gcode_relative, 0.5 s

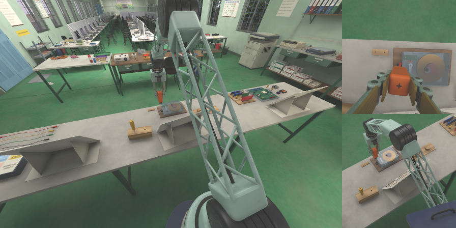R 955 20 206, 0 -1 -100, -10 -100 1, 41. Camera 59 186 810, 70 -22 -68, -29 -96 0

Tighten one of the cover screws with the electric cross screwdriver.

G91 G1 X-0.3 Y-0.2 Z-0.3 A0.0 B0.0 C0.0 S31.6
